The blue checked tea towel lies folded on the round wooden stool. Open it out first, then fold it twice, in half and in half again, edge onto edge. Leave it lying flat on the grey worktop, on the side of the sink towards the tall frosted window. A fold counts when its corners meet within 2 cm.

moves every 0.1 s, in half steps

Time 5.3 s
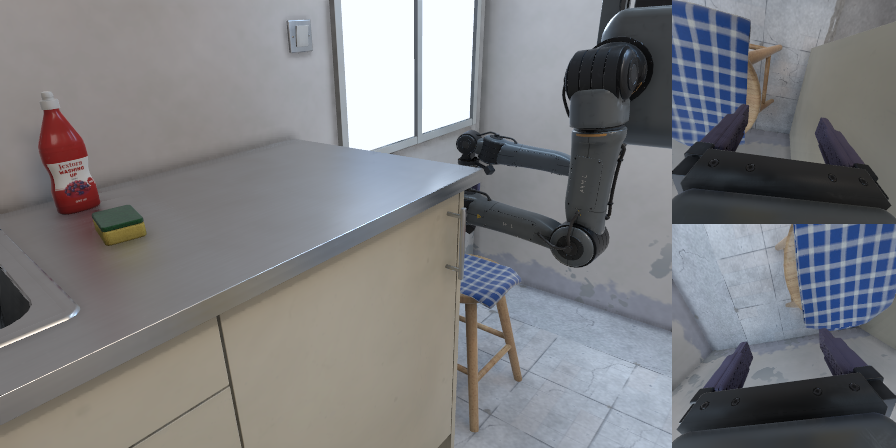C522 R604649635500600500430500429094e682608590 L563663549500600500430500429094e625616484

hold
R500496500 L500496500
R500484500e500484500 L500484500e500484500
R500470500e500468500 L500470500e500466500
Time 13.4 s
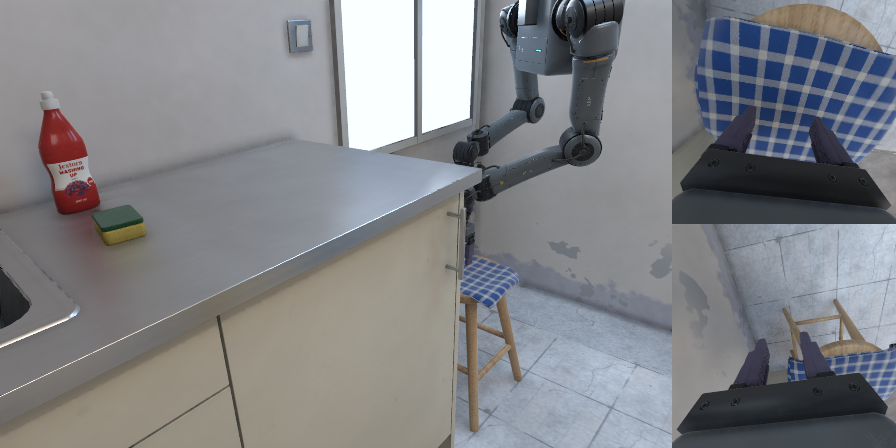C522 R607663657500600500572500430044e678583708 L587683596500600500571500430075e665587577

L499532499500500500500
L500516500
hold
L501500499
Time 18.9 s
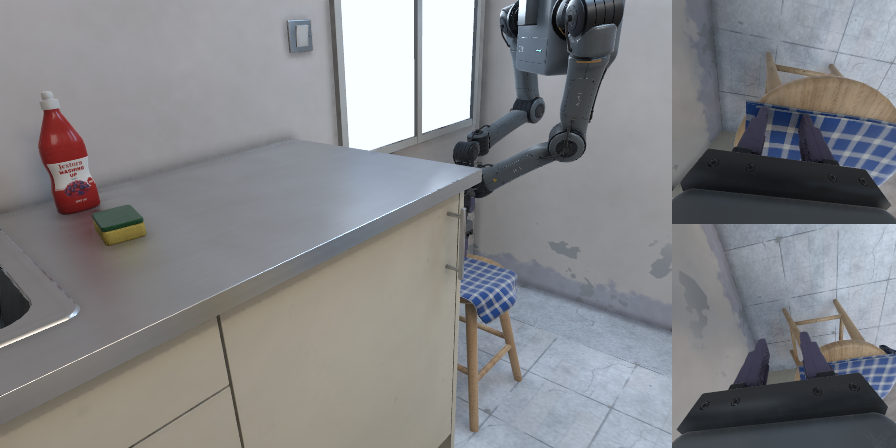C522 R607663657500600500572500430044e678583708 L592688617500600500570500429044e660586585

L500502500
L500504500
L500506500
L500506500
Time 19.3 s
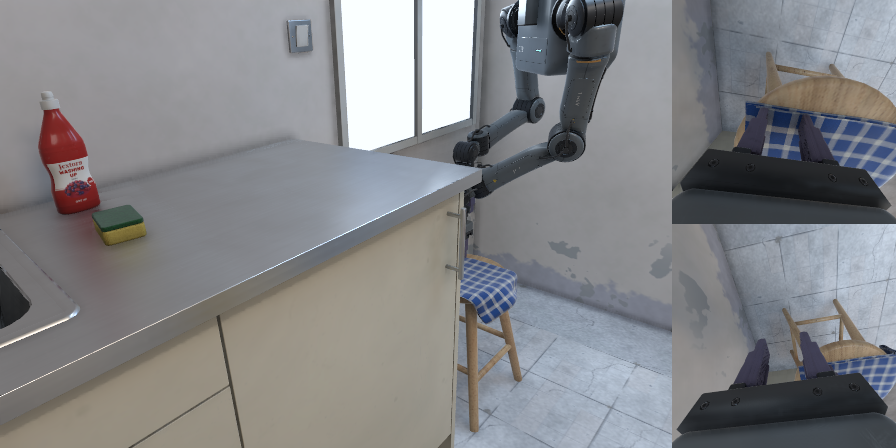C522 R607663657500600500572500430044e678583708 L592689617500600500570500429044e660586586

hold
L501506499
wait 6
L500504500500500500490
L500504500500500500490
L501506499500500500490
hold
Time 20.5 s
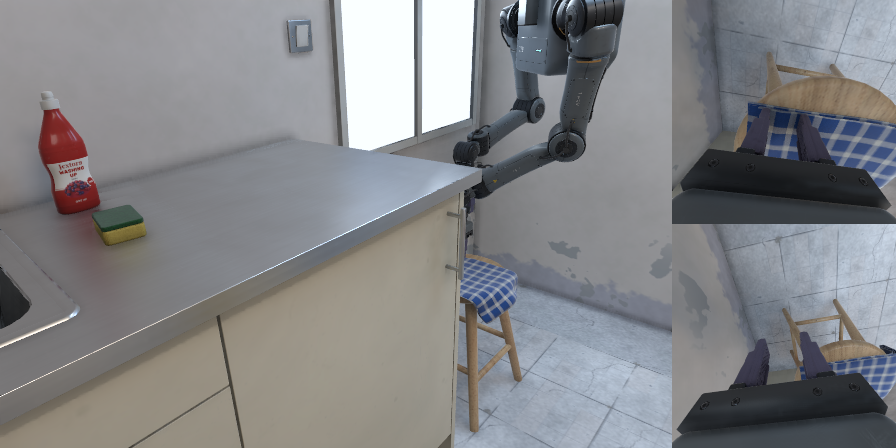C522 R607663657500600500572500430044e678583708 L592689617500600500570500429034e660586586

L503504500499500499490
L503506500499500499490
L501506499500500500490
L503506497501500499490
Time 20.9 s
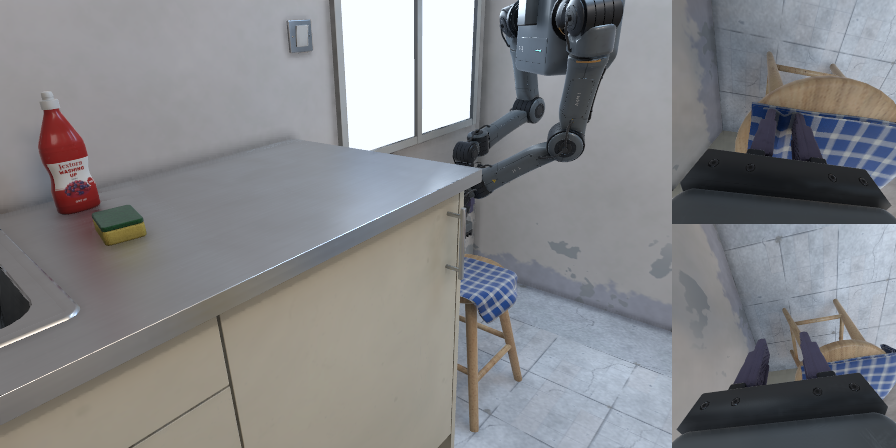C522 R607663657500600500572500430044e678583708 L591689618500600500570500429025e660586586

L506506497501500499490
L504504499499500499490
L504506499499500499492
L504506499499500499494
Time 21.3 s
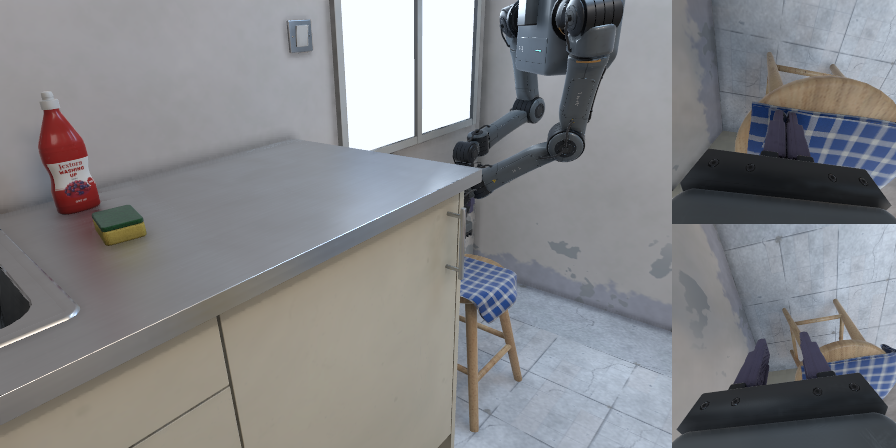C522 R607663657500600500572500430044e678583708 L591689618500600500570500429006e660586586

hold
hold
hold
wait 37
R496506484 L503484492
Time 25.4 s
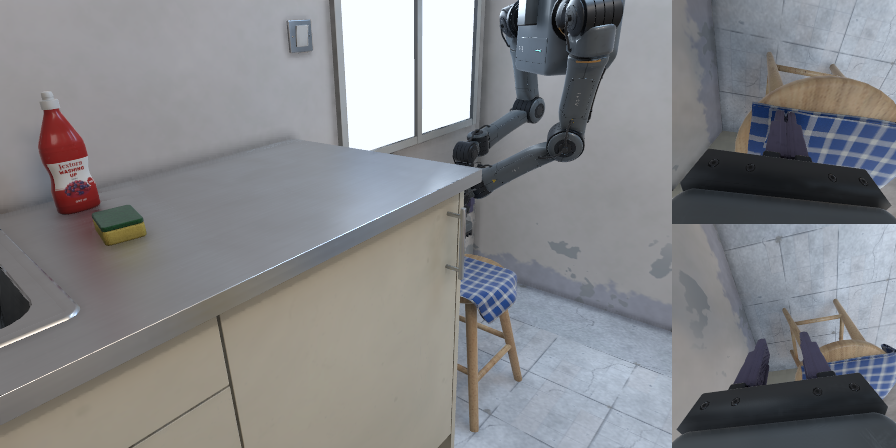C522 R607663657500600500572500430044e678583708 L592688618500600500570500429003e660586586

R489510466500502500500 L500464486
R481516446500504500500 L495448474
R475520437 L489442463500504500500e523506458
R477516445500502500500 L488454462500516500500
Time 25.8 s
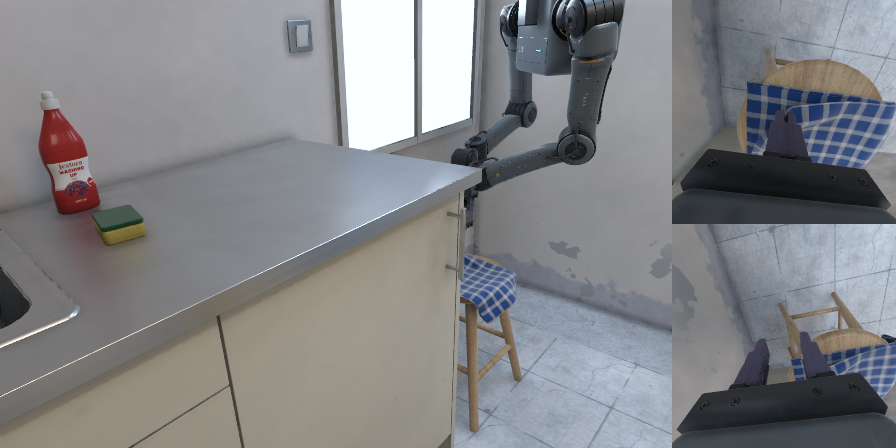C522 R603667646500600500571500429044e670586703 L590677611500600500568500427003e665587580

R484512455 L491472465500526500500
R488512462 L492480466500532500500
R486512463 L492480463500534500500
R484514457 L488478456500532500500
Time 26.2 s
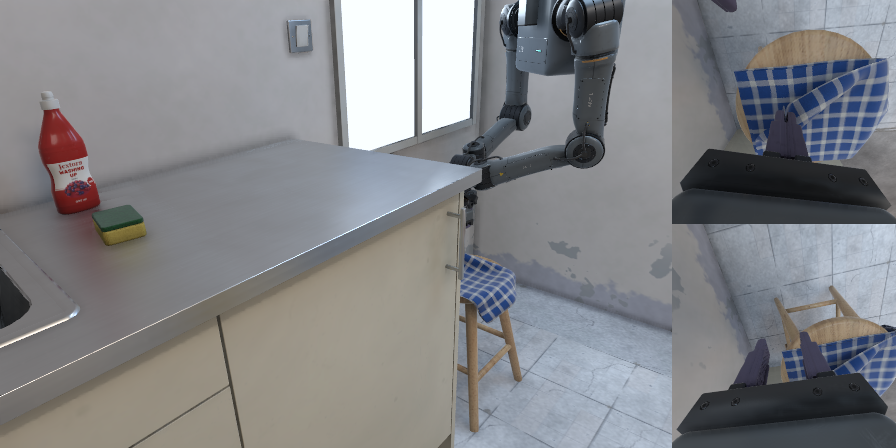C522 R599670637500600500570500429044e662588697 L588672603500600500549500413003e667588572

R481514452 L486478452500532500500
R481514452 L486480452500532500500
R482514453 L488482453501532499500
R484514455 L488480453501532499500
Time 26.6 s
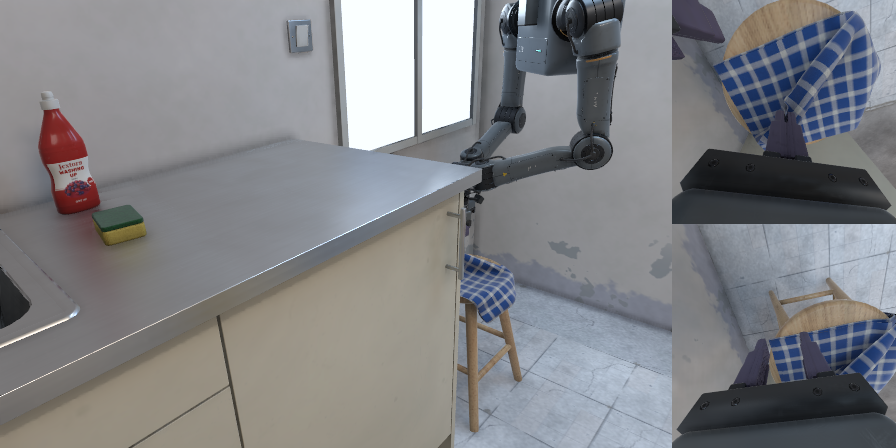C522 R595673626500600500570500429044e655588689 L585668592500600500526500403003e668588567

R484514457 L488482456500530500500
R488510464 L491486465500524500500
R490506476 L495490474500516500500
R496504490 L497494489
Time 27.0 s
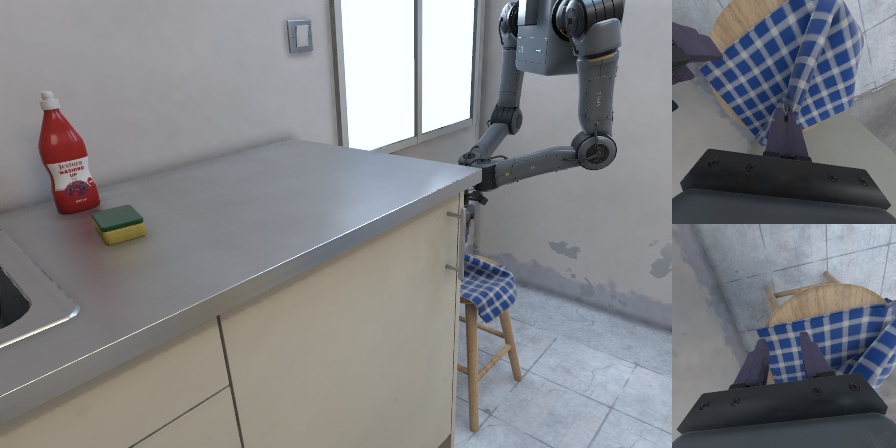C522 R593675619500600500570500429044e649588683 L583665585500600500510500400003e669588566

hold
R501500501
hold
hold
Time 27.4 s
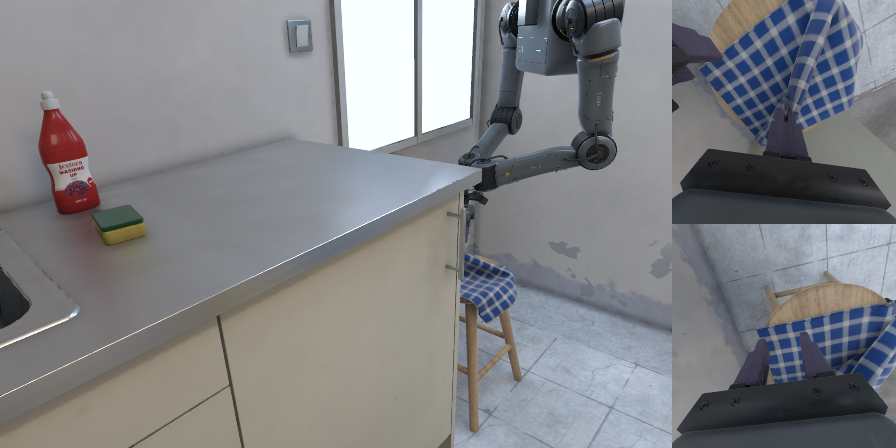C522 R593675619500600500570500429044e649587682 L584665585500600500510500400003e669588566

R494518497
R490534496
R489542494
R490544496
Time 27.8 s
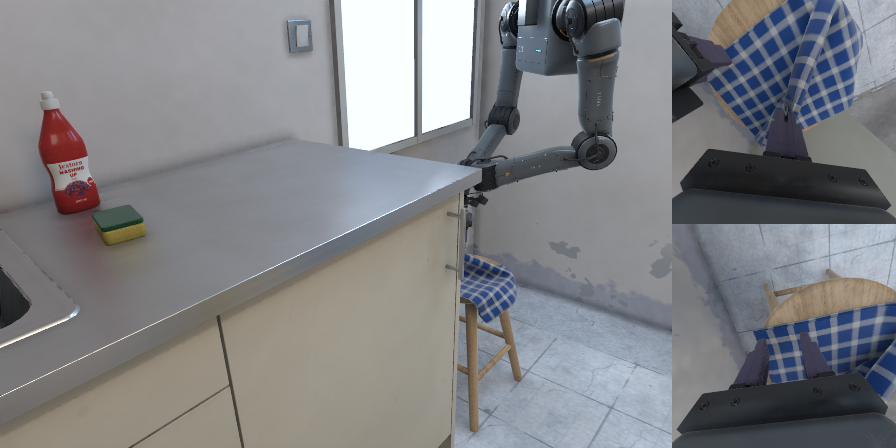C522 R591683618500600500570500429044e646587679 L583665585500600500510500401003e669588565

R496540499
R497530500
R500516500
hold
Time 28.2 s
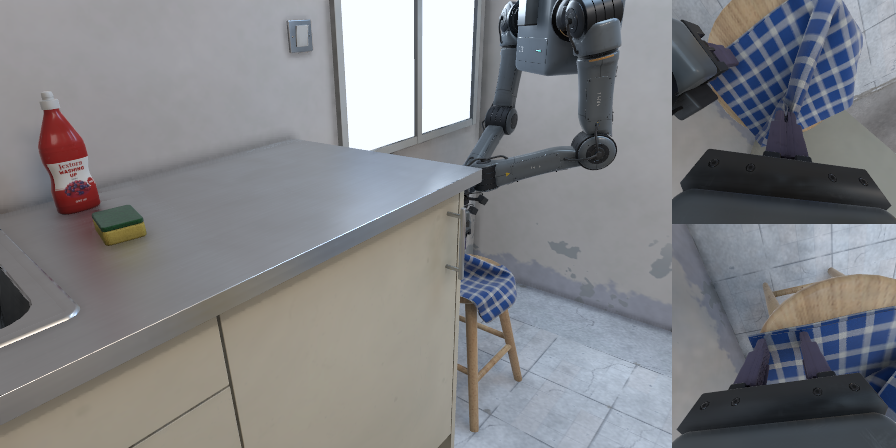C522 R590688618500600500570500429044e642586675 L583665585500600500510500401003e669588565

hold
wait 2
R500504500
R500508500
R499508499
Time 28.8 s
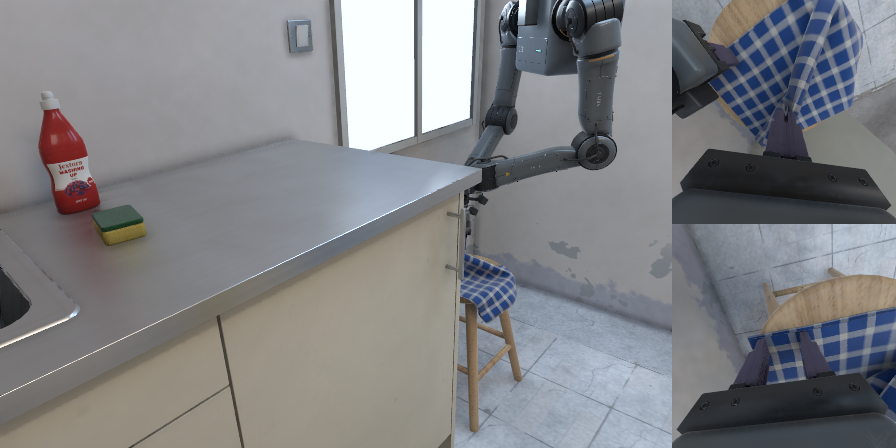C522 R591689618500600500570500429044e642585675 L584665585500600500510500401003e669588565

R500508500
R500510500
hold
R501508501
R501506501 L499500499
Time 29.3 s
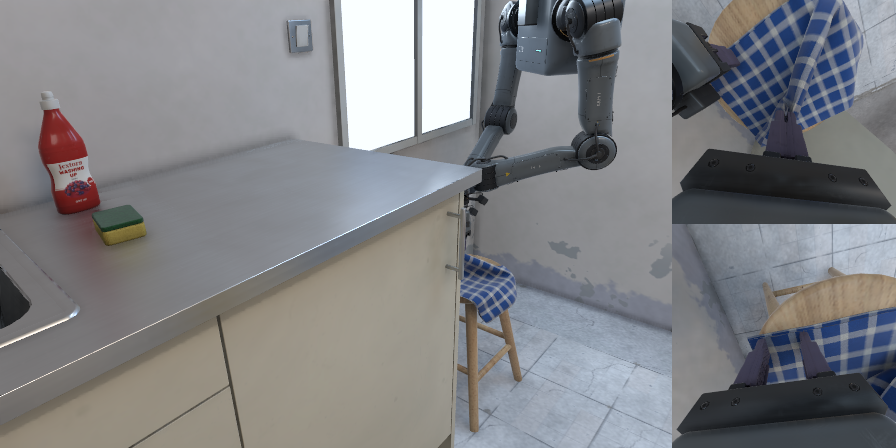C522 R590689618500600500570500429044e642585674 L584665585500600500510500401003e669587565

hold
hold
hold
R500506500499500499490
R500506500499500499490
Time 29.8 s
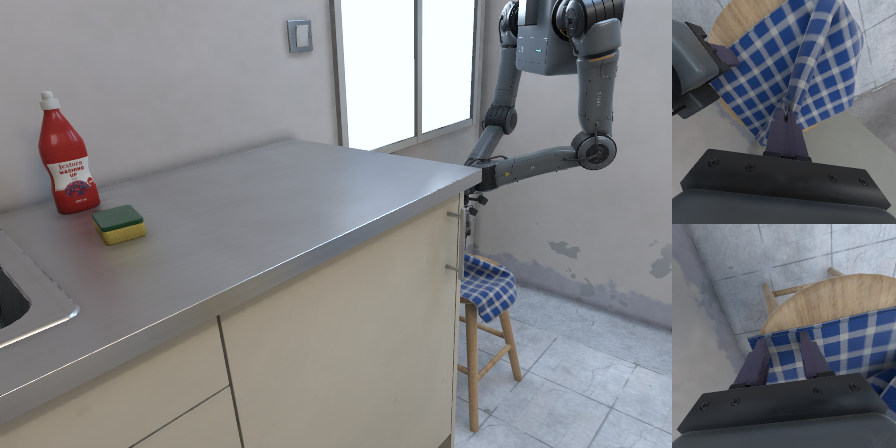C522 R590689618501600500570499429044e642585674 L583665585500600500510500401003e669588565

R500506500500500500490
hold
R501508501500500500490
R503506503500500500490
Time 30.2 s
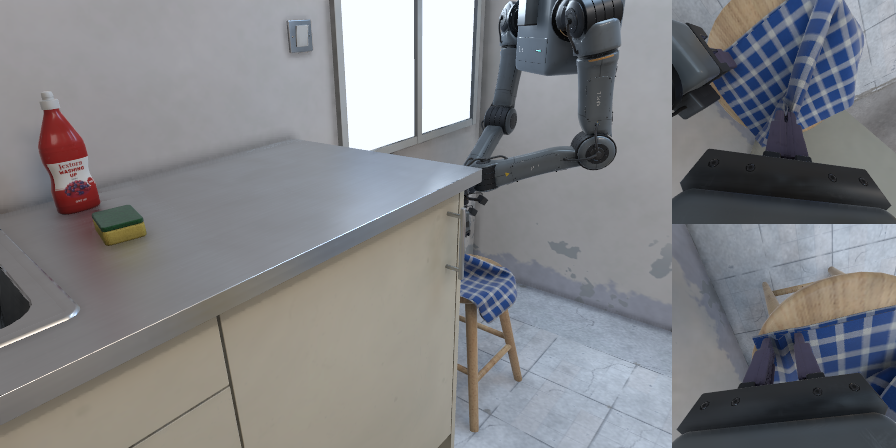C522 R590689618500600500570500429025e641585674 L583665585500600500510500401003e669588565

R504506501500500500490
R504508501499500499490
R504508501499500499490
R506508500500500500492
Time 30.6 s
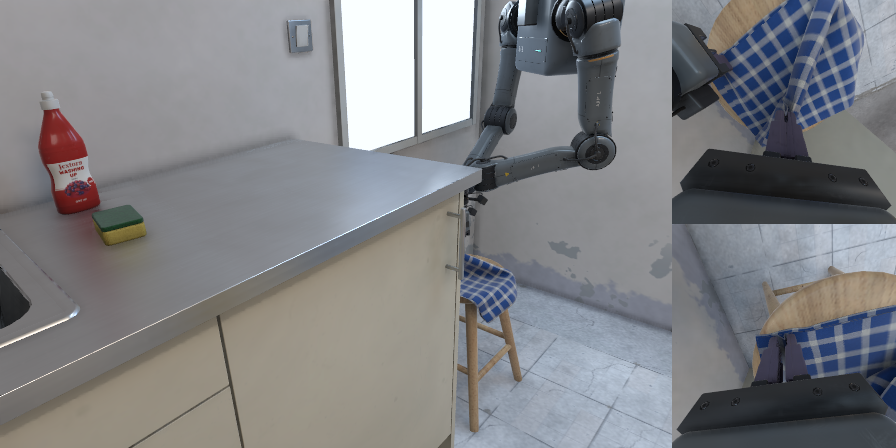C522 R590689618500600500570500429006e641585674 L583665585500600500510500401003e669588565

R506508500500500500494
hold
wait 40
R506506500 L501498499
R506502500e500492497 L503494500e499494499
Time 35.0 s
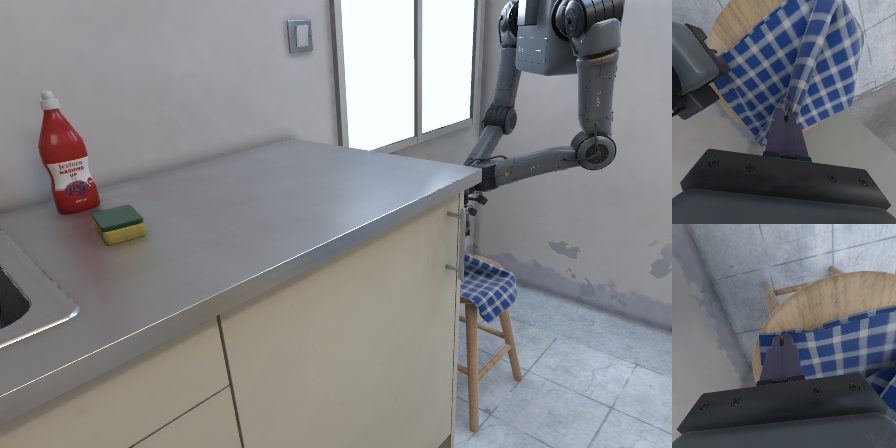C522 R590689618500600500570500429003e641585674 L583664585500600500510500401003e669588565

R506494500e500486497 L503488500e499486499
R506484500e499478499 L501482499e499480499
R501476501e500474500 L500476500500502500500e499474499
R499470501e499468499 L499470501e499468501
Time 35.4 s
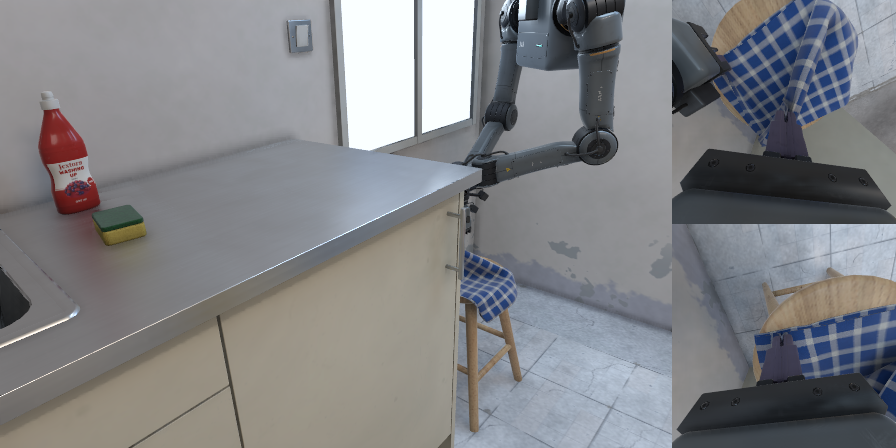C522 R591686618500600500570500429003e642581674 L584660585500600500509500400003e669583565

R499462499e499462499 L499464501e499462501
R500456500e500458500 L500458500e500458500
R500452500e503458503 L499452499e501458499
R500448500e506460506 L500448500e501458499
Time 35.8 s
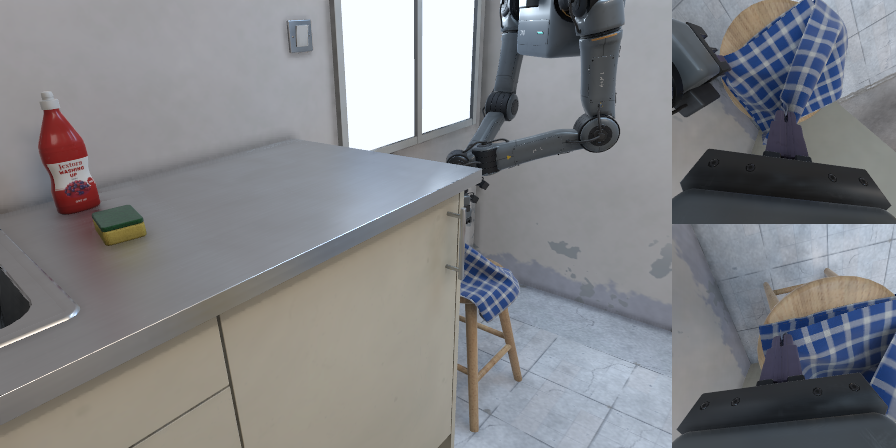C522 R591676618500600499570500429003e642572675 L583651585500600500509500400003e669574565

R500452500e503460503 L500452500e501458499
R500460503e500458500 L500458500e500458500
R499460501e499458499 L500458500e500458500
R500458500e499458499 L500458500e500458500
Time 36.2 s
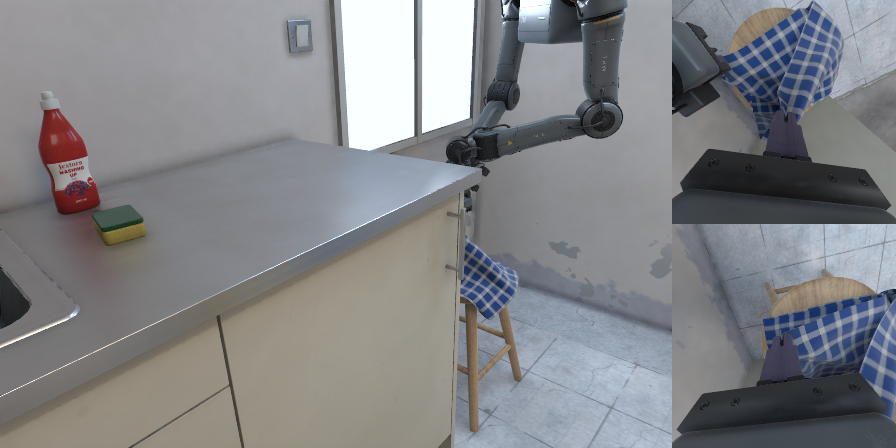C522 R590666618500600499570500429003e642563675 L583640585500600500509500400003e669565565

R500458500e499458499 L500460500e500458500
R500458500e500458500 L500460500e500458500
R500458500e500460500 L500458500e500460500
R500460500e500460500 L500460500e500460500
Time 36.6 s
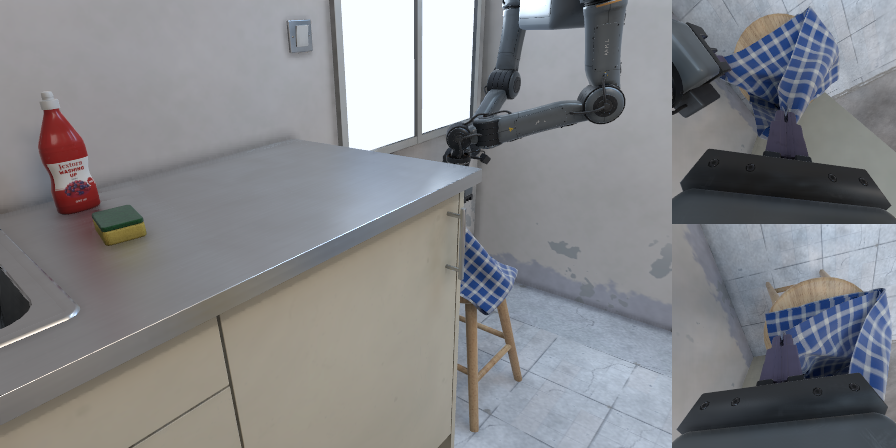C522 R590657618500600499570500429003e642554675 L583631585500600500509500400003e669556565

R500462500e499460499 L500462500e500460500
R500460500e499460499 L500460500e500460500
R500460500e499460499 L500458500e500460500
R500462500e499460499 L500460500e500460500
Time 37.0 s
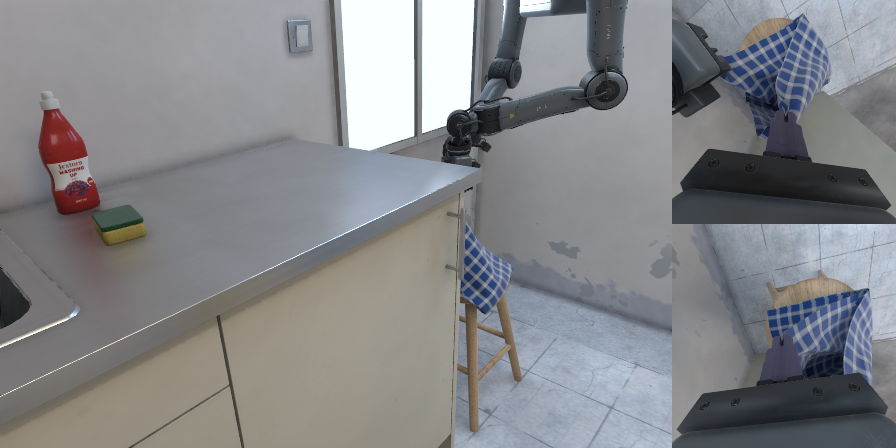C522 R591648618500600499570500429003e642545675 L583622585500600500509500400003e669547565

R500462500e499460499 L500462500e500460500
R500458500e500460500 L500458500e500460500
R500458500e500460500 L500458500e500460500
R500460500e500460500 L500462500e500460500
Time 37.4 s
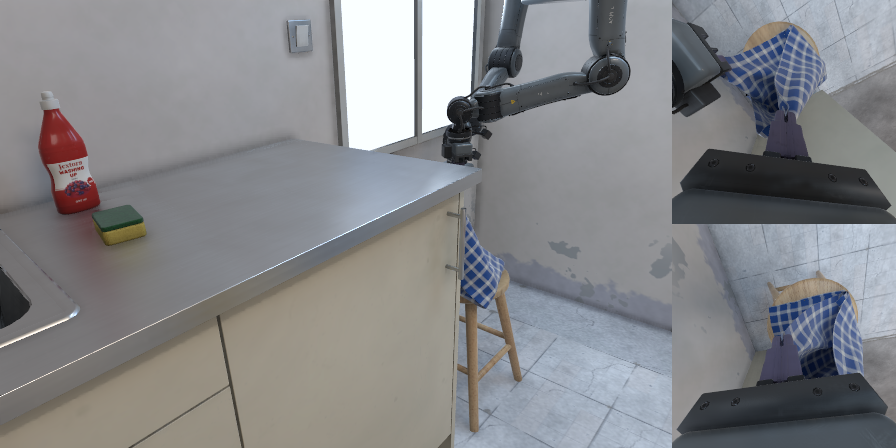C522 R591640618500600499570500429003e642536675 L583614585500600500509500400003e669538565

R500462500e499460499 L500462500e500460500
R500458500e500460500 L500458500e500460500
R500458500e500460500 L500458500e500460500
R500462500e499460499 L500462500e500460500
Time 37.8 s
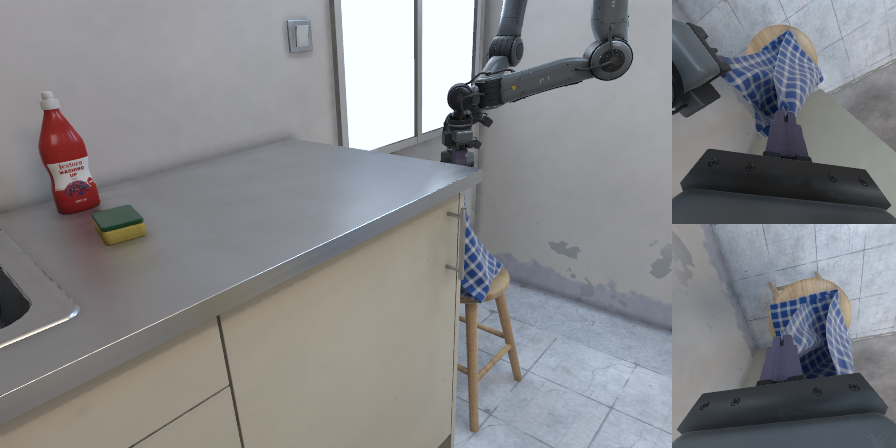C522 R591630618500600499570500429003e642527675 L583604585500600500509500400003e669529565

R500460500e500460500 L500460500e500460500
R500460500e500460500 L500460500e500460500
R499460501e500460500 L500460500e500460500
R500462500e499460499 L500462500e500460500
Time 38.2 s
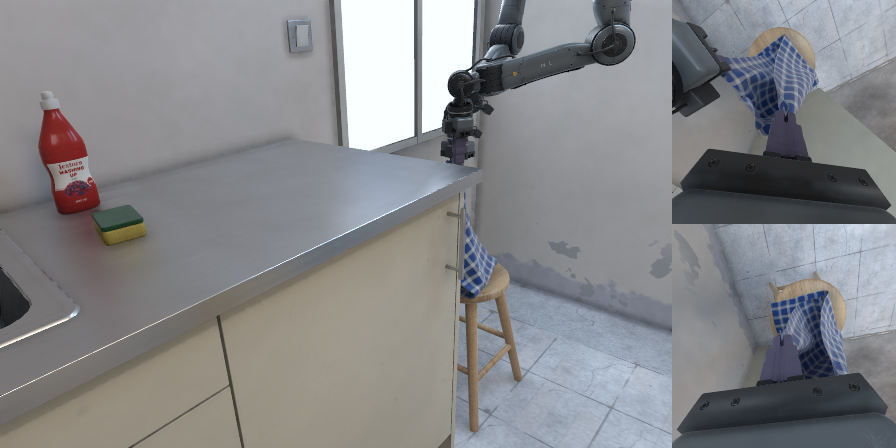C522 R590621618500600499570500429003e642518675 L584595585500600500509500400003e669520565

R500460500e499460499 L500460500e500460500
R500460500e499460499 L500460500e500460500
R500460500e499460499 L500460500e500460500
R500460500e500460500 L500460500e499460499
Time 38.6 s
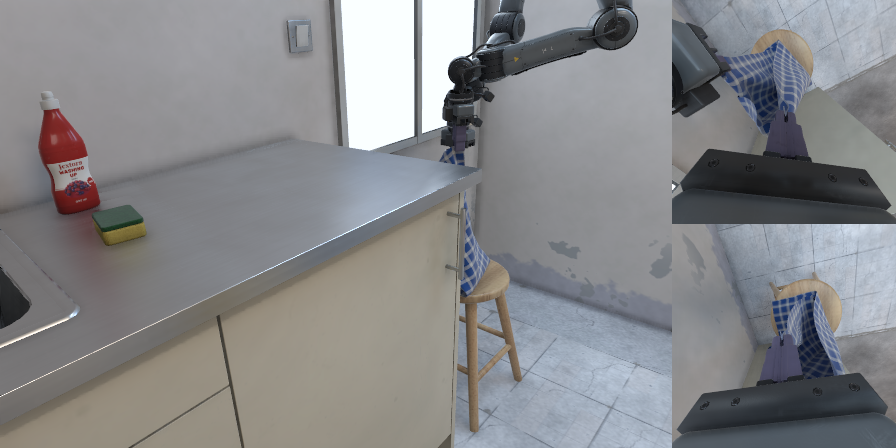C522 R591612618500600500570500429003e642509675 L584586585500600500509500400003e669511565

R500458500e500460500 L500458500e500460500
R500460500e500460500 L500458500e500460500
R500462500e499460499 L500462500e500460500
R500462500e499460499 L500462500e499460499
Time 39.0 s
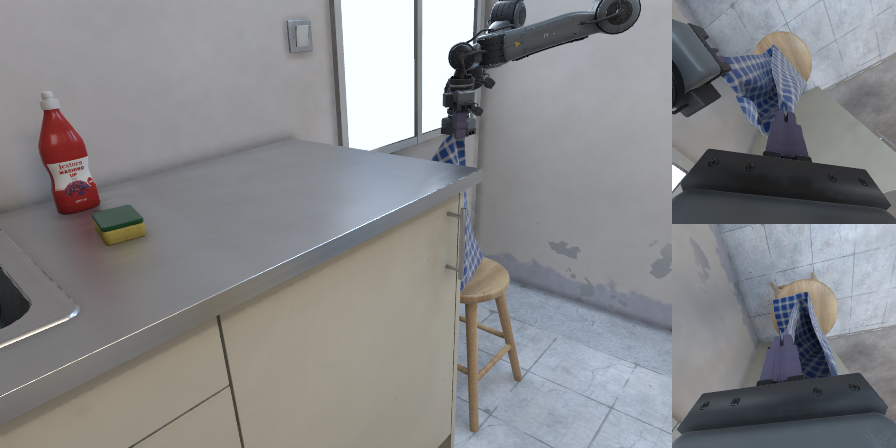C522 R591603618500600499570500429003e642500675 L584577585500600500509500400003e669502565

R500458500e500460500 L500458500e500460500
R500458500e500460500 L500458500e500460500
R500464500e497458497 L500464500e499460501
R500470500e493458493 L500470500e496460501
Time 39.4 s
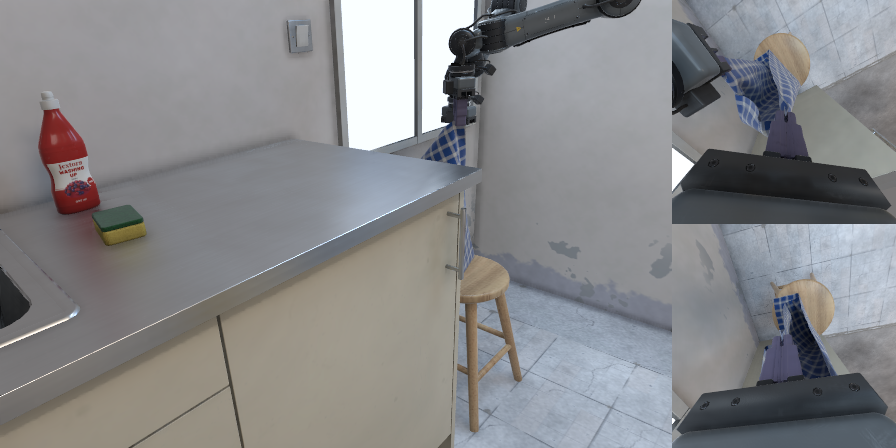C522 R591594618500600499570500429003e642491675 L584569585500600500509500400003e669493565

R500476500e494464494 L500476500e497466500
R500482500e497478497 L500482500e499478501
R500488500e500490500 L500490500e500490500
hold
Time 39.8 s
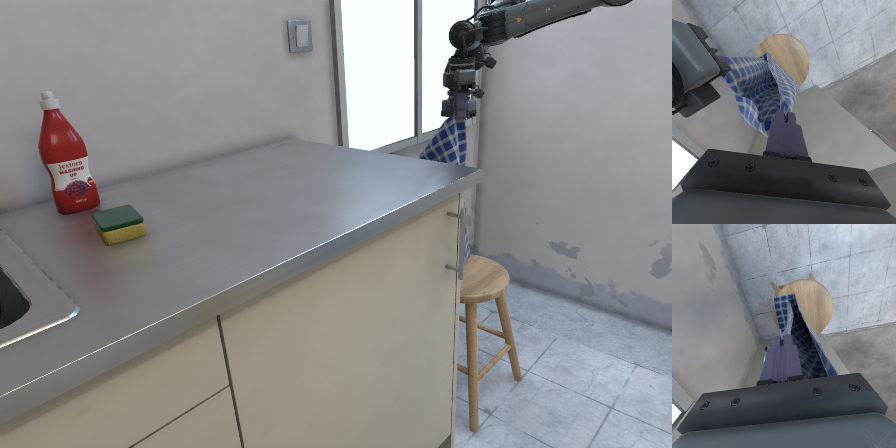C522 R590590618500600499570500429003e641485674 L584565585500600500509500400003e669487565

hold
hold
hold
L500498500
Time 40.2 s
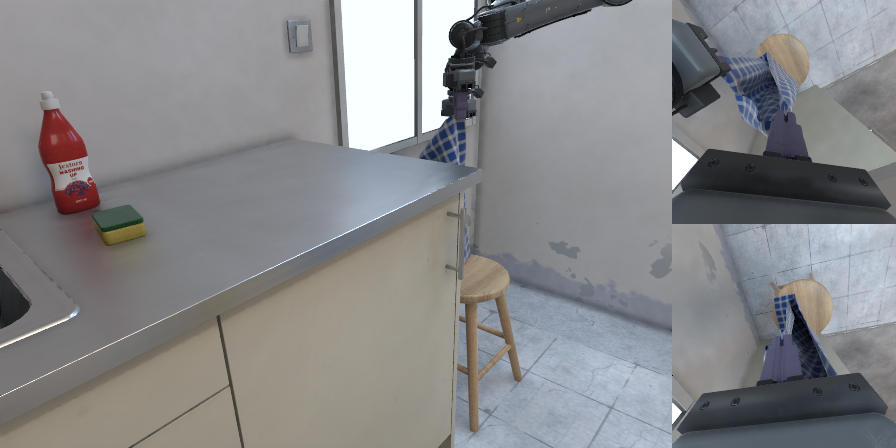C522 R590590618500600500570500429003e641485674 L583565585500600500509500400003e669488565

hold
R497496503500496500500 L504498499500502500500
R493490507500488500500 L514496495500506500500
R486484511500478500500 L526496492500512500500
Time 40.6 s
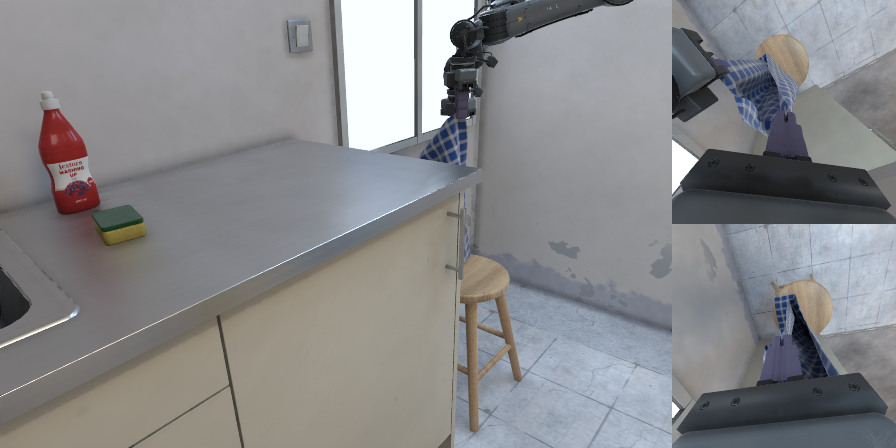C522 R590589619500600499573500432003e641485675 L585564585500600500507500400003e670487565

R480478517500470500500 L534494492500516500500
R477474520500466500500 L538494491500518500500
R479474521500464500500 L541494488500520500500
R477474520500462500500 L543494489500522500500
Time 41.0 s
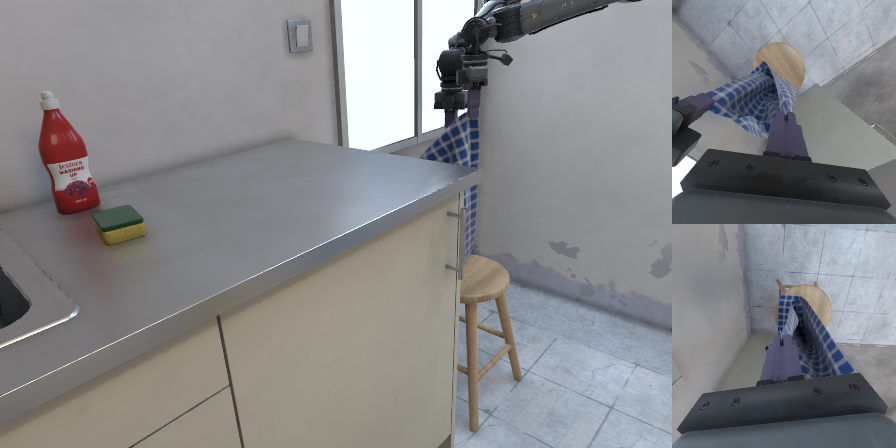C522 R585584623500600499588500452003e639486681 L593563583500600500493500400003e678486562

R476472521500462500500 L543492489500522500500
R476472521500462500500 L543492489500520500500
R477474522500464500500 L544494488500520500500
R477474520500464500500 L544494488500520500500
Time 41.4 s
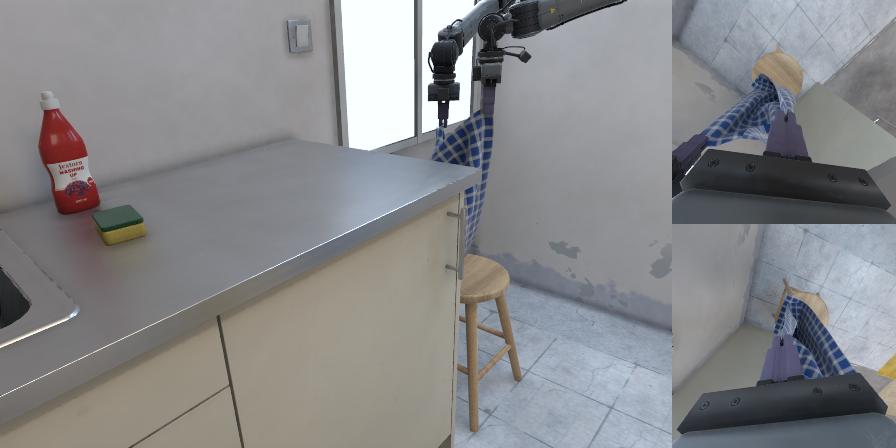C522 R580578627500600499598500480003e637486686 L603562580500600500477500403003e687483558

R476472521501462499500 L543494489500520500500
R474472519500462500500 L541494488500520500500
R477474520500464500500 L541494488500520500500
R479474521500462500500 L543494489500520500500
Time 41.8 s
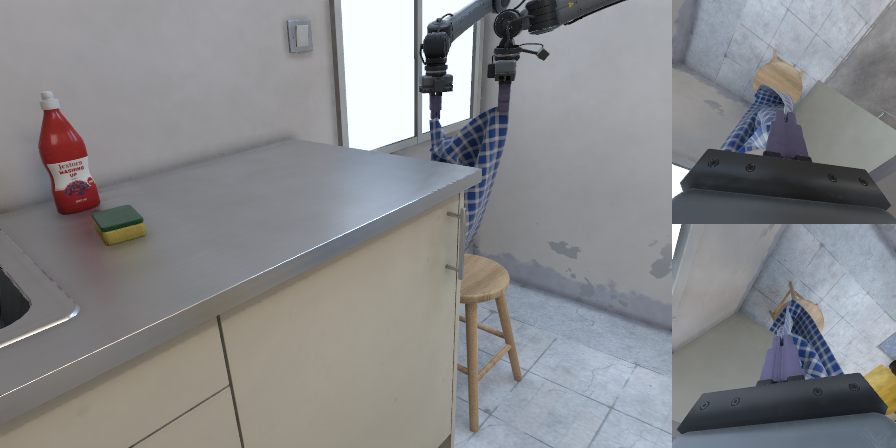C522 R575572632500600500600500509003e633485690 L612560578500600500462500407003e696479555

R476472521500462500500 L543494489500522500500
R474472519500462500500 L543492489501522499500
R477474520501464499500 L543492489500520500500
R477474522501464499500 L543494489500520500500
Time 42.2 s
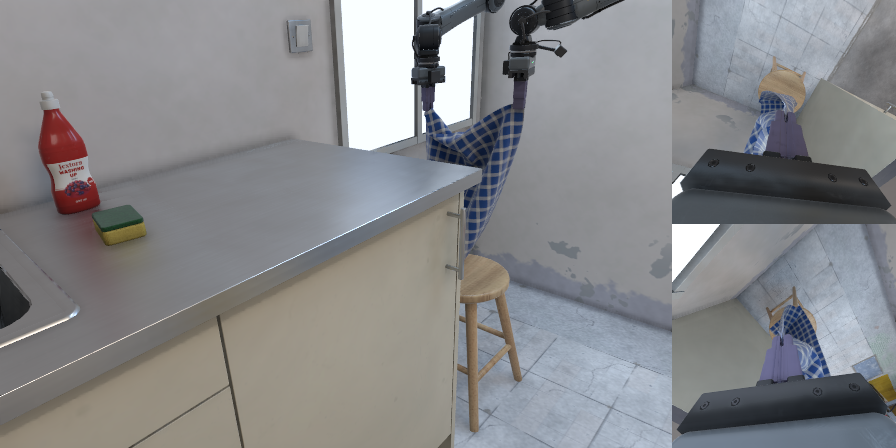C522 R569566637500600500593500537003e629484692 L622559575500600500448500415003e703474550

R477474520499462499500 L543494486499520499500
R476474521500462500500 L543494489500520500500
R477474520500466500500 L540494489500520500500
R481476515500470500500 L535496491500516500500
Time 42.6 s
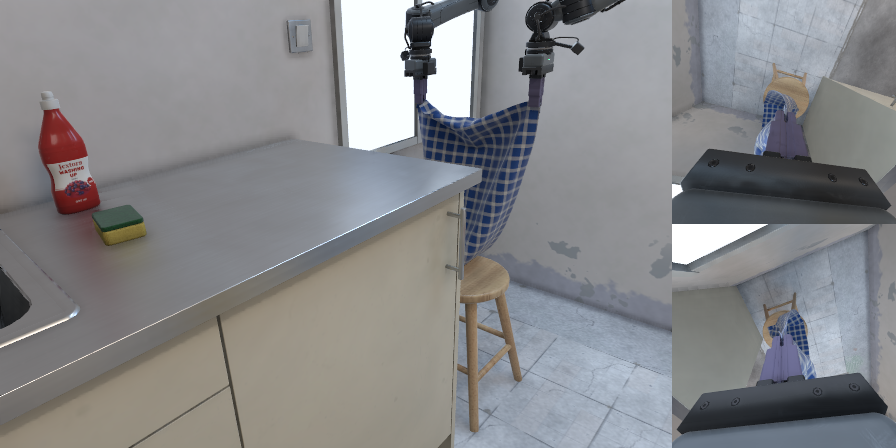C522 R564560641500600500579500562003e625482693 L631558573500600500435500424003e708468542

R484482513500476500500 L526496495500512500500
R491490508501486499500 L516498496501508499500
L507498499
R500500500500498500500
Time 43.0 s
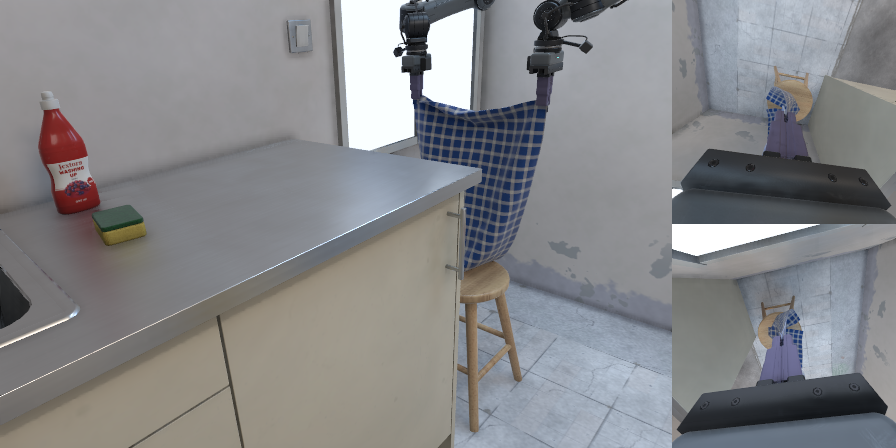C522 R562557643500600500571500571003e623481693 L635557572500600501430501428003e710465540

R499500499
hold
hold
hold
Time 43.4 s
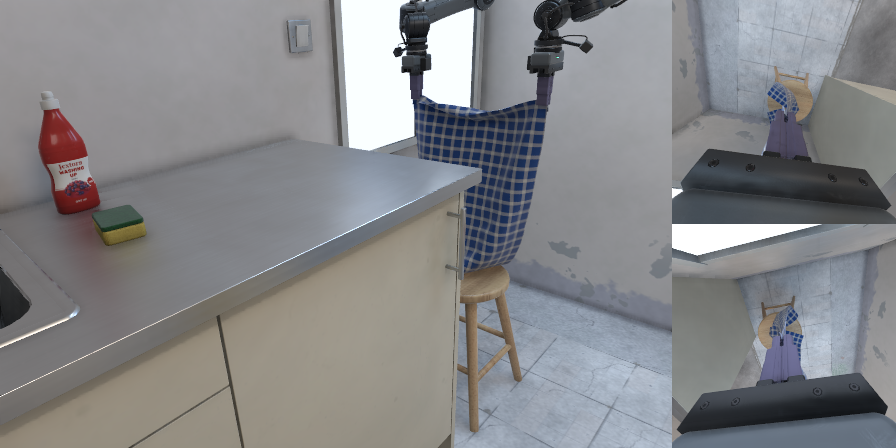C522 R562558643500600500571500571003e622481693 L635557572500600500430501428003e710465540

hold
hold
hold
hold
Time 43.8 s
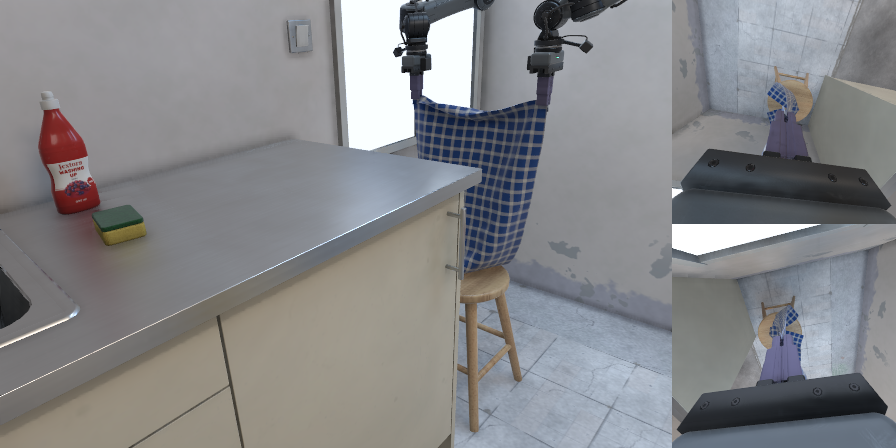C522 R562558643500600500571500571003e622481693 L635557572500600500430501428003e710465540

hold
hold
hold
B502502500
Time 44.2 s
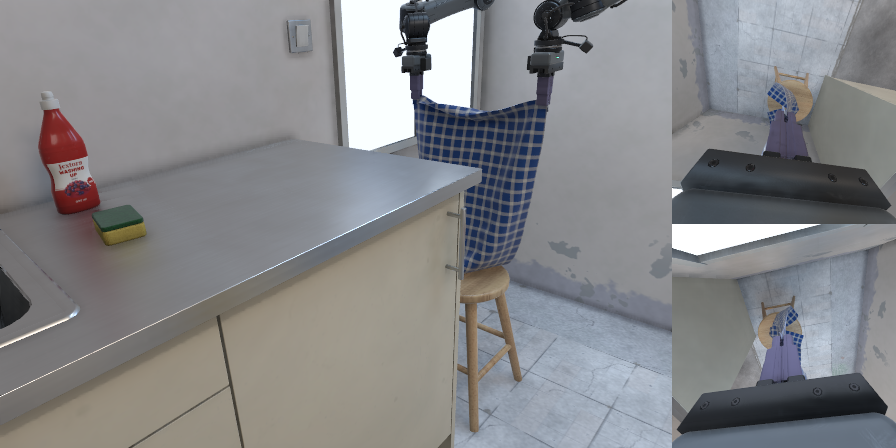C522 R562558643500600500571500571003e622481693 L635557572500600500430501428003e710465540

B505506500
B510510500
B514513500
B517517500
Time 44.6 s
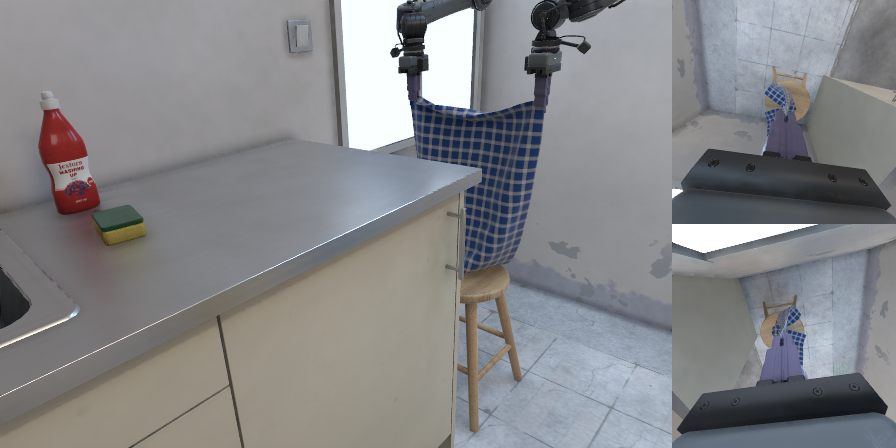C522 R558558639500600500571500571003e619481689 L631557568500600500430501428003e706465536

L499500499 B521521500
B525524500
B528528500
B531531501
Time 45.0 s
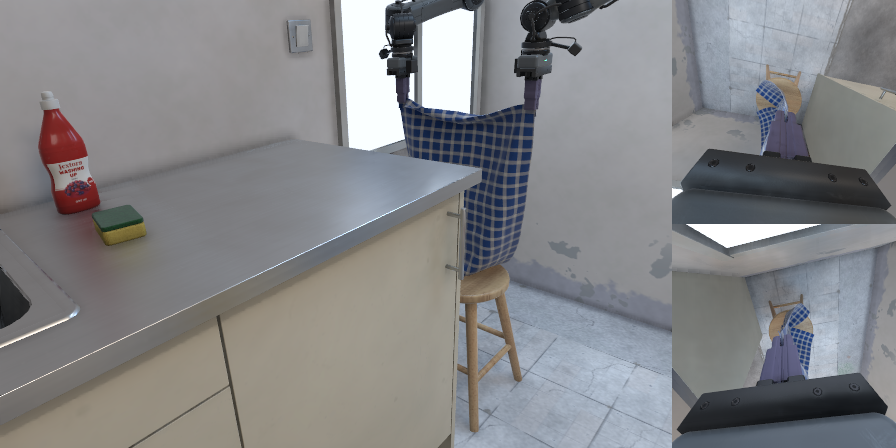C522 R548557628500600500571500571003e608481679 L621557557500600501430501428003e696465525

B534534501
B537536500
B540539500
B542542500
